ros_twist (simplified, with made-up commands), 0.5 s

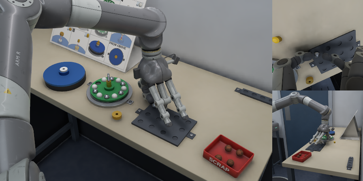R 649 106 17, -7 -16 -98, -41 -89 17, 27, tips 0 -27 158, 30 123 159, 0 24 160, -30 123 158. Camera -36 -309 701, 64 46 -61, 58 -81 0

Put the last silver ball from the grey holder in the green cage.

twist: {linear: {x: 0.000, y: 0.000, z: 0.000}, angular: {x: 0.00, y: 0.00, z: 0.00}}
gripper: {position: 0.014}
thumb: {thumb_x: 0.000, thumb_y: 0.014, thumb_z: 0.000}
index: {index_x: 0.000, index_y: 0.000, index_z: 0.000}
middle: {middle_x: 0.000, middle_y: -0.016, middle_z: 0.000}
ring: {ring_x: 0.000, ring_y: -0.002, ring_z: 0.001}
